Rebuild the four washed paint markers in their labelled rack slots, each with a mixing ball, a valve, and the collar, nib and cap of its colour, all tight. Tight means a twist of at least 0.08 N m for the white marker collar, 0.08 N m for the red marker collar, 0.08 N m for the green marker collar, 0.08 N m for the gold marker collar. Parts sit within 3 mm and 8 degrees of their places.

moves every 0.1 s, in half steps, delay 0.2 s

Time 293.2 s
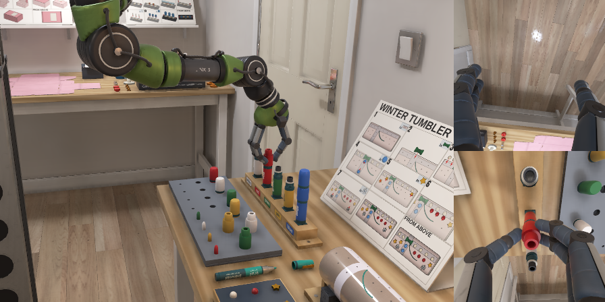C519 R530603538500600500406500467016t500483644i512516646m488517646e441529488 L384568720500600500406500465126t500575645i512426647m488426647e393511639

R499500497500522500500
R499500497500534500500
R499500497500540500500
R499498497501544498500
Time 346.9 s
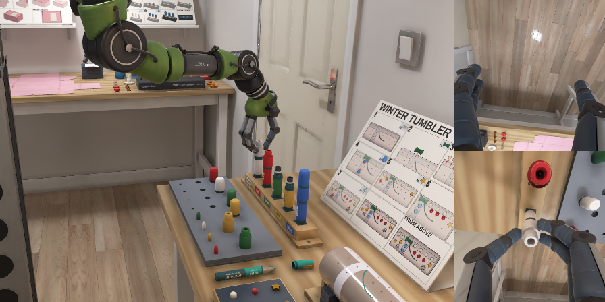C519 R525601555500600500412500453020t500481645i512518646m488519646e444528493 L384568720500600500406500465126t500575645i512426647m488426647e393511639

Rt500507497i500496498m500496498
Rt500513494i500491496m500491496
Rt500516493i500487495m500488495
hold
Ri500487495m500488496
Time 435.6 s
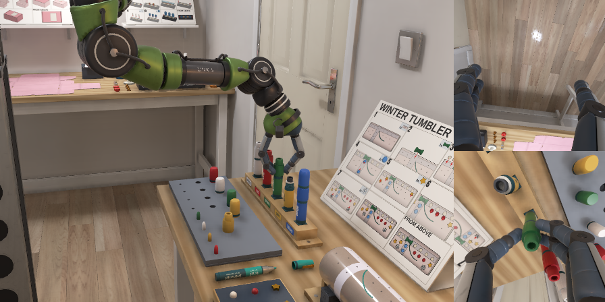C519 R535604521500600500401500516015t500484644i512517646m488516646e442529486 L384568720500600500406500465126t500575645i512426647m488426647e393511639

R499498497498548499500
R497500497498548499500
R497500497498548499500
R498500495500548500500
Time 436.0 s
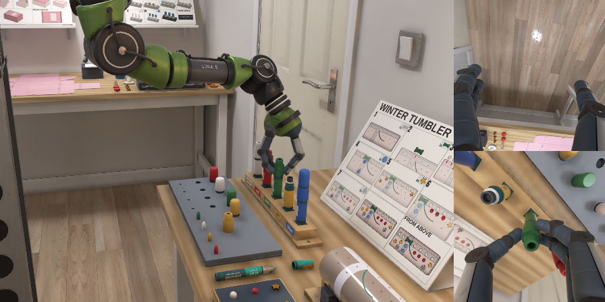C519 R535604521500600500410500543015t500484644i512517646m488516646e445529488 L384568720500600500406500465126t500575645i512426647m488426647e393511639

R499500497500546500500
R499500497500546500500
R499500497500546500500
R499498497500548500500
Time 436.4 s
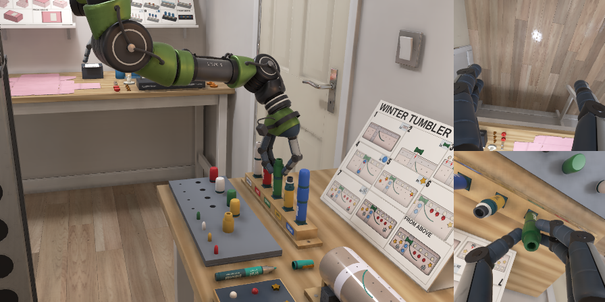C519 R535604521500600500426500567015t500484644i512517646m488516646e448528491 L384568720500600500406500465126t500575645i512426647m488426647e393511639

R497498497500548500500
R497498497500548500500
R497498497499546502500
R497498497499546502500
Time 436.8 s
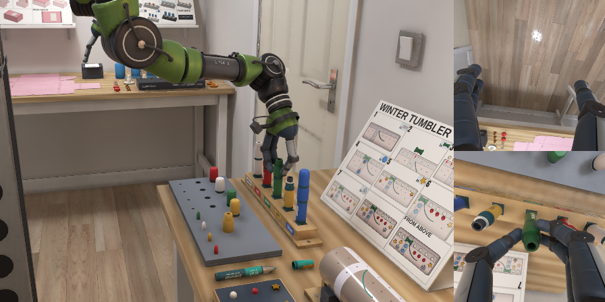C519 R535604521501600500448500585015t500484644i512517646m488516646e452526493 L384568720500600500406500465126t500575645i512426647m488426647e393511639

R499498497500548500500
R499500497500548500500
R499500497500548500500
R497500497499546502500
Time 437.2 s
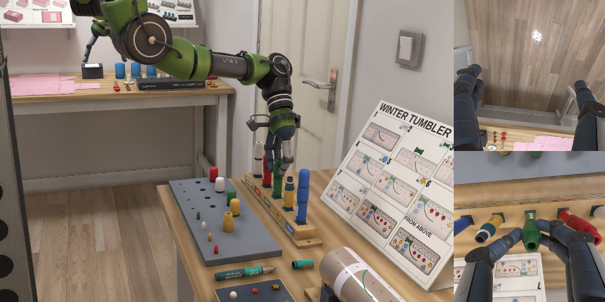C519 R534604521500600500474500597015t500484644i512517646m488516646e457524496 L384568720500600500406500465126t500575645i512426647m488426647e393511639

R497498497499546502500
R499498497500548500500
R499498497500548500500
R499498497500548500500
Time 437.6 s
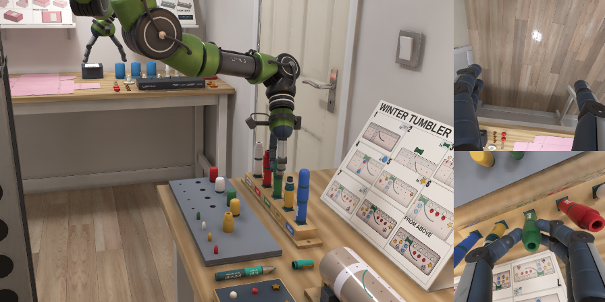C519 R534604520500600500502500600015t500484644i512517646m488516646e462522498 L384568720500600500406500465126t500575645i512426647m488426647e393511639

R499498497500548500500
R499498497500548500500
R496498498500546500500
R496498498500546500500
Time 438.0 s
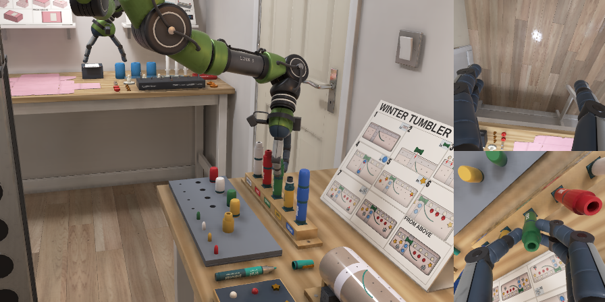C519 R534604520501600500531500595015t500484644i512517646m488516646e467520499 L384568720500600500406500465126t500575645i512426647m488426647e393511639

R496500498501546503500
R499498497502548501500
R499498497500548500500
R497500497500548500500
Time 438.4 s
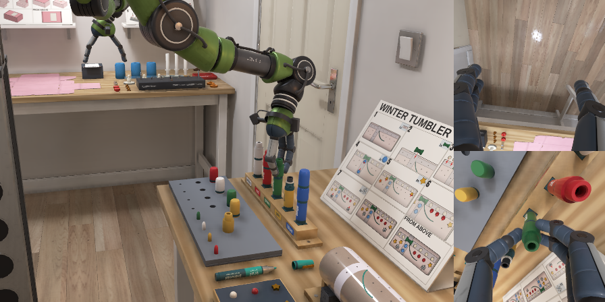C519 R534604521500600499556500583015t500484644i512517646m488516646e470518500 L384568720500600500406500465126t500575645i512426647m488426647e393511639

R496500498500548500500
R498500499502548501500
R498500499502546501500
R499500497502546501500
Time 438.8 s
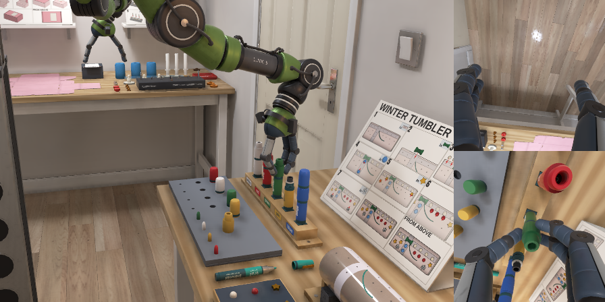C519 R534604521501600499577500563015t500484644i512517646m488516646e474516499 L384568720500600500406500465126t500575645i512426647m488426647e393511639

R497500497500546500500
R496500498500548500500
R498500499500548500500
R498500499500548500500
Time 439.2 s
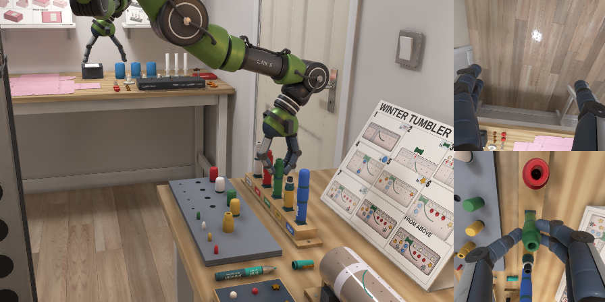C519 R534604521500600500592500539015t500484644i512517646m488516646e475515498 L384568720500600500406500465126t500575645i512426647m488426647e393511639

R498500499502548501500
R498500499502546501500
R499500497502546501500
R499500497500548500500
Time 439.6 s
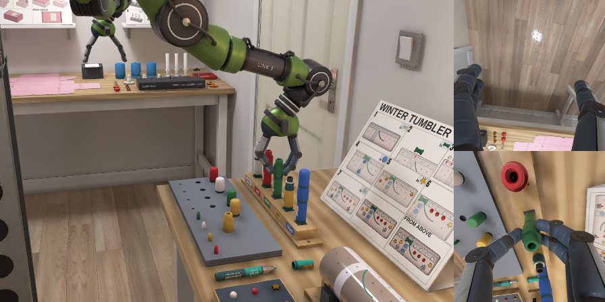C519 R534604521500600499599500511015t500484644i512517646m488516646e475516496 L384568720500600500406500465126t500575645i512426647m488426647e393511639

R499500497500548500500
R498500499500548500500
R496500498502546501500
R497500497502546501500
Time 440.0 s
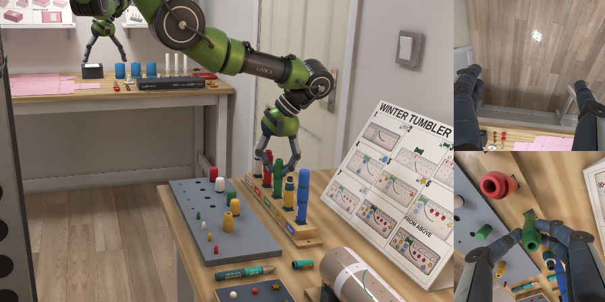C519 R534604521500600499598500483015t500484644i512517646m488516646e474517494 L384568720500600500406500465126t500575645i512426647m488426647e393511639

R499500497502548501500t500513495i500488496m500486495
R499500497500546500500
R499500497500540500500
R499498497501530498500
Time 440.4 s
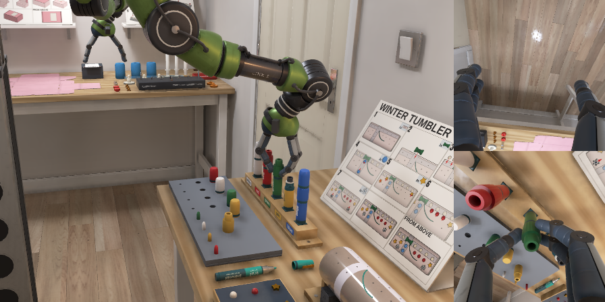C519 R533604521499600500590500456015t500484644i512517646m488516646e471519491 L384568720500600500406500465126t500575645i512426647m488426647e393511639

R499500497501518498500
hold
hold
hold
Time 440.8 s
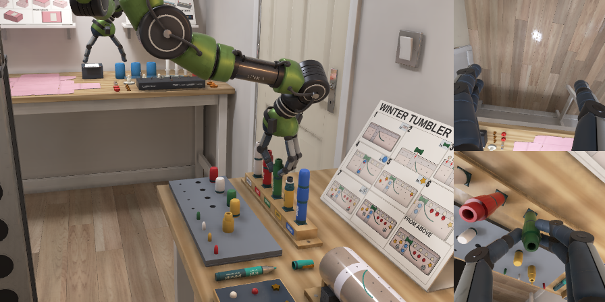C519 R533604521500600500579500439015t500484644i512516646m488516646e468521490 L384568720500600500406500465126t500575645i512426647m488426647e393511639

R499500497500508500500
R499498497500516500500
R501500498502530501500
R501500498502538501500
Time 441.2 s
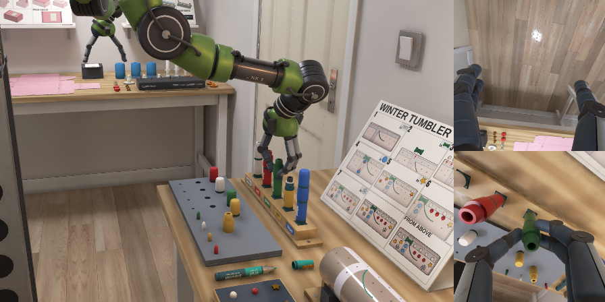C519 R534604521500600499577500436015t500484644i512516646m488516646e468521489 L384568720500600500406500465126t500575645i512426647m488426647e393511639

R499500497500544500500
R498500499500546500500
R500500500500546500500
R500500500501546498500
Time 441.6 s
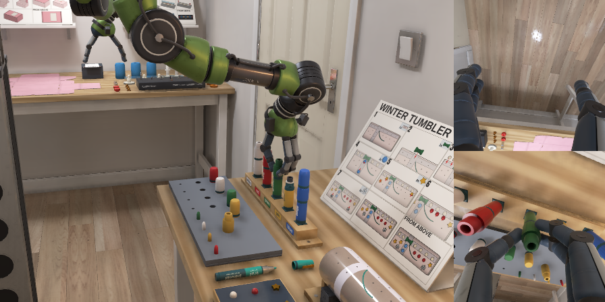C519 R534604521499600500561500421015t500484644i512516646m488516646e465522488 L384568720500600500406500465126t500575645i512426647m488426647e393511639

R501500498501546498500
R499500497501546498500
R499500497500546500500
R499500497502544501500
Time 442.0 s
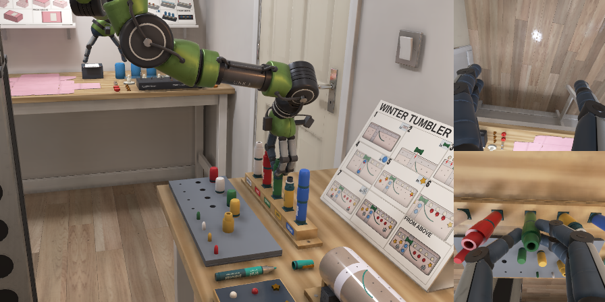C519 R534604521500600500537500407015t500484644i512516646m488516646e460524487 L384568720500600500406500465126t500575645i512426647m488426647e393511639

R501500498503544499500
R501500498501546498500
R499500497500546500500
R499500497500546500500
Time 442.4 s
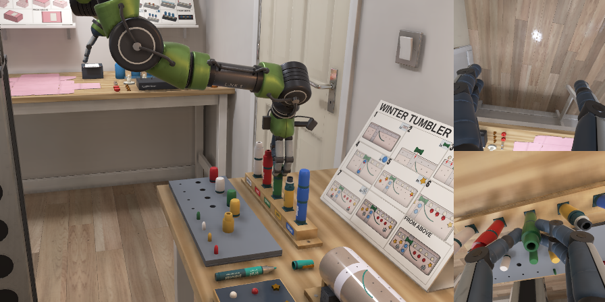C519 R534604522499600500510500401015t500484644i512516646m488516646e455526485 L384568720500600500406500465126t500575645i512426647m488426647e393511639

R499500497500546500500
R501500498501546498500
R499500497501546498500
R501500498501546498500
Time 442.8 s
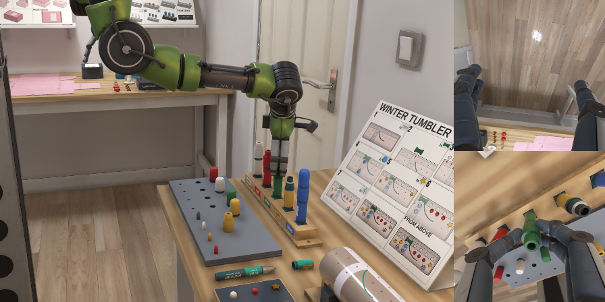C519 R534604522499600500482500402015t500484644i512516646m488516646e451528485 L384568720500600500406500465126t500575645i512426647m488426647e393511639

R499500497500544500500
R501500498500544500500
R501498498500546500500
R502498496501546498500
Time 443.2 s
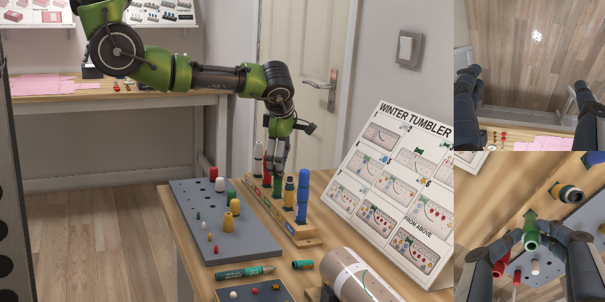C519 R534604522499600500456500410015t500484644i512516646m488516646e446529484 L384568720500600500406500465126t500575645i512426647m488426647e393511639

R500500496501546498500
R500500496501546498500
R499500497500546500500
R499500497500544500500
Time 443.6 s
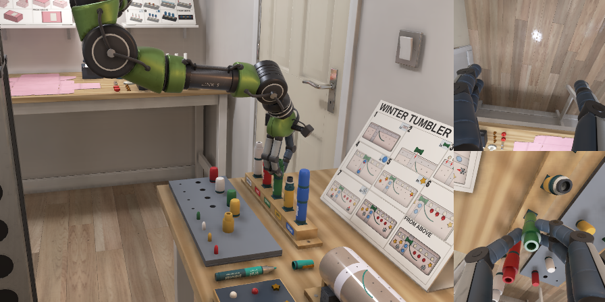C519 R534604521500600501433500426015t500484644i512516646m488516646e443529484 L384568720500600500406500465126t500575645i512426647m488426647e393511639

R499500497498538499500
R499500497498530499500
hold
R501498498501508498500
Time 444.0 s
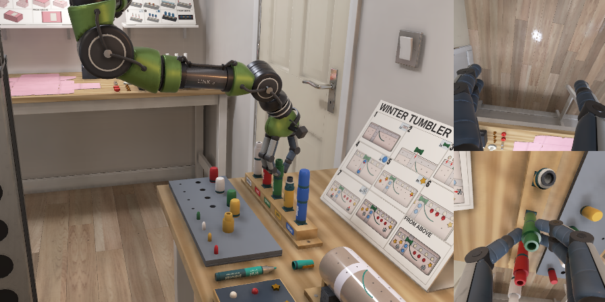C519 R534604521500600500417500445015t500484644i512516646m488516646e441530484 L384568720500600500406500465126t500575645i512426647m488426647e393511639

hold
hold
R499500497
Rt500510497i500492497m500490496
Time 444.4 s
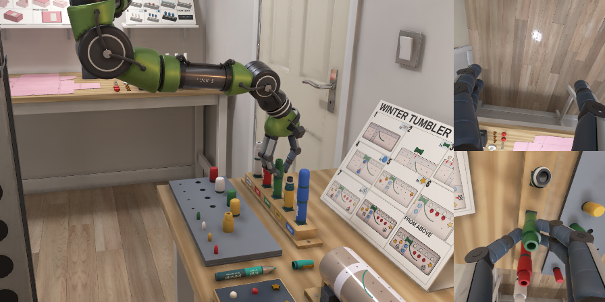C519 R535604521500600500414500449015t500484644i512516646m488516646e440530484 L384568720500600500406500465126t500575645i512426647m488426647e393511639

R499498497t500503499i500497499m500496499
R499496497t500499500i500501500m500501500
R496496498t500498500i500502500m500502500
R494498498500498500500t500497500i500503500m500504500
R494498498500484500500t500496500i500504500m500504500
R495498496500466500500t500491500i500509500m500509500
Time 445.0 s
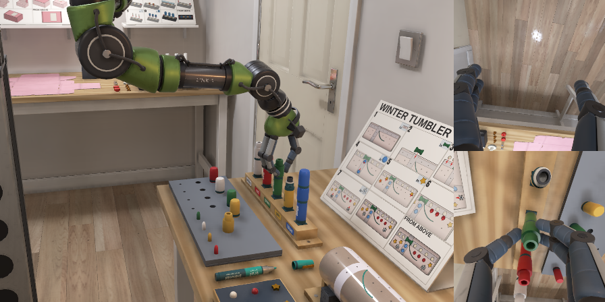C519 R535604521500600500414500449019t500481645i512518646m488517646e440530484 L384568720500600500406500465126t500575645i512426647m488426647e393511639

R497500497500442500500t500493500i500507500
R500500496500424500500
R501500498502412501500t500498500
R501498498502408501500
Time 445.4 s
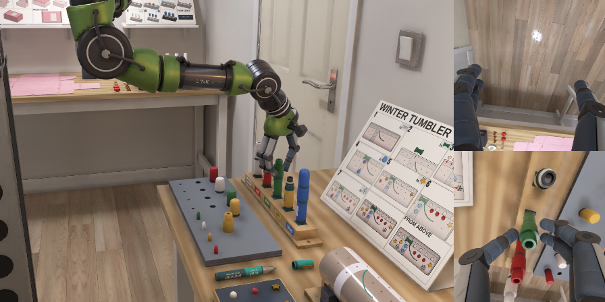C519 R534604521500600500424500435033t500474645i512525646m488524646e440530483 L384568720500600500406500465126t500575645i512426647m488426647e393511639

R501500498502406501500
R501498498502404501500
R501498498502404501500
R499496497502406501500
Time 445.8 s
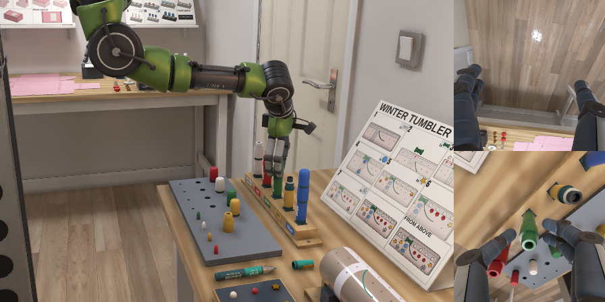C519 R534604521500600500468500405037t500472645i512526646m488527646e447528484 L384568720500600500406500465126t500575645i512426647m488426647e393511639

R499498497500406500500
R499498497500406500500
R501498498500406500500
R501498498499406502500
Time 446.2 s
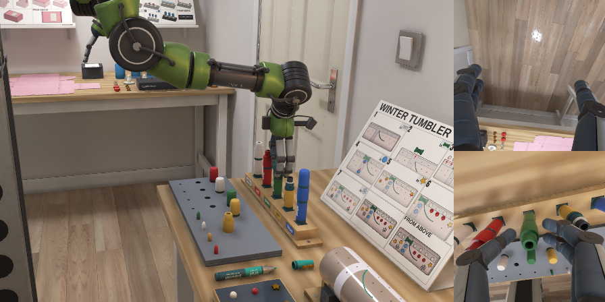C519 R534604521500600500524500403037t500472645i512526646m488527646e457526486 L384568720500600500406500465126t500575645i512426647m488426647e393511639

R499498497499406502500
R498498499499406502500
R498498499501406503500
R498498499501406503500
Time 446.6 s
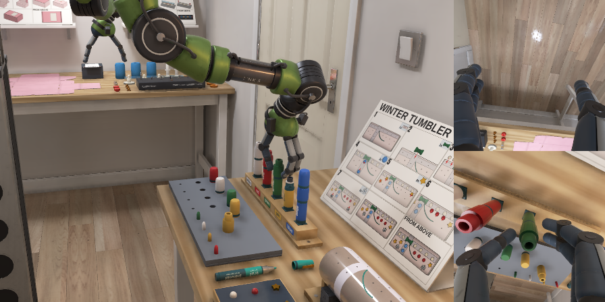C519 R534604521500600500573499431037t500472645i512526646m488527646e467521489 L384568720500600500406500465126t500575645i512426647m488426647e393511639

R499498497500408500500
R499498497500408500500
R498498499500406500500
R498498499500406500500
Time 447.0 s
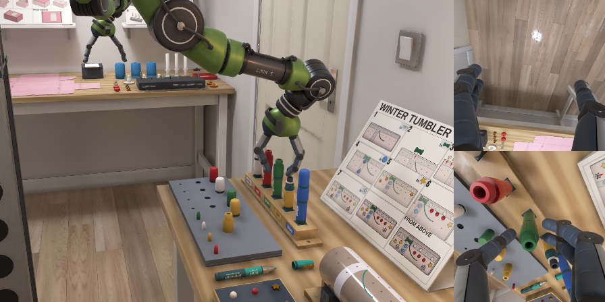C519 R534604521500600500598500481037t500472645i512526646m488527646e474517493 L384568720500600500406500465126t500575645i512426647m488426647e393511639

R498498499500406500500
R499498497498406499500
R499498497498406499500
R496498498498406499500
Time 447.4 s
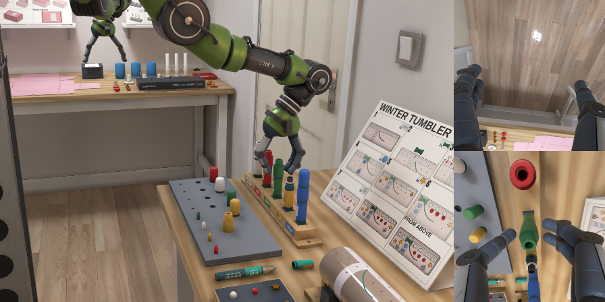C519 R534604521500600500593500536037t500472645i512526646m488527646e476515498 L384568720500600500406500465126t500575645i512426647m488426647e393511639

R496498498499406502500
R496498498500406500500
R497498497500406500500
R495500496498406499500
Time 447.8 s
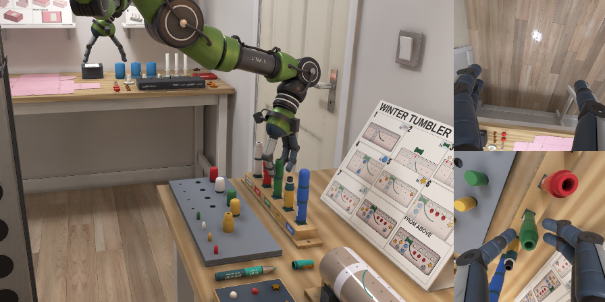C519 R534604521500600500559500581037t500472645i512526646m488527646e472517500 L384568720500600500406500465126t500575645i512426647m488426647e393511639

R497500497498406499500
R499500497500406500500
R499500497501406498500
R499500497501406498500
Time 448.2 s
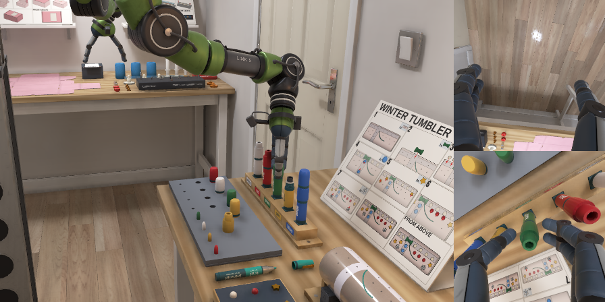C519 R534604521500600500506500600037t500472645i512526646m488527646e463521499 L384568720500600500406500465126t500575645i512426647m488426647e393511639

R497500497501406498500
R499498497501406498500
R499498497501406498500
R499498497501408498500
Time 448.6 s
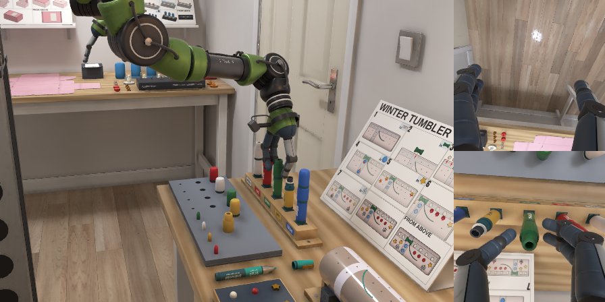C519 R534604521500600500451500587037t500472645i512526646m488527646e454526494 L384568720500600500406500465126t500575645i512426647m488426647e393511639

R499500497501408498500
R499500497501406498500
R500500496501406498500
R500498496501408498500
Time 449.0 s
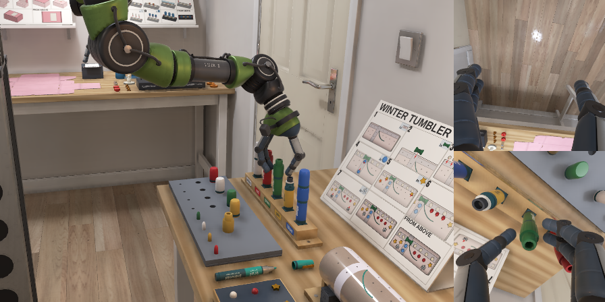C519 R534604522500600500412499548037t500472645i512526646m488527646e445528489 L384568720500600500406500465126t500575645i512426647m488426647e393511639

R500498496501422498500
R499498497501440498500t500503500i500497500m500497500
R501498498501464498500i500498500
R503500499
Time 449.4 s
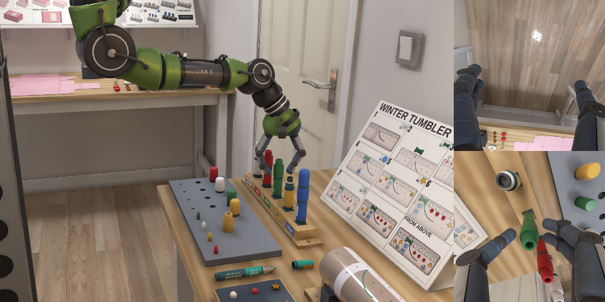C519 R534604521500600500400500496037t500472645i512526646m488527646e440530485 L384568720500600500406500465126t500575645i512426647m488426647e393511639

Rt500504499i500497500m500497500
Rt500510497i500492498m500492498
Rt500502500i500499500m500499500
R499498497500500500500t500497501i500501501m500501501
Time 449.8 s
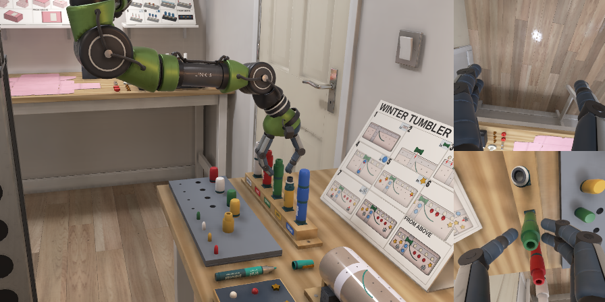C519 R534604522500600500402500480031t500475645i512524646m488524646e440530484 L384568720500600500406500465126t500575645i512426647m488426647e393511639

hold
Rt500502501i500498501m500497501
R499498497i500496500m500495500
Ri500495500m500494500
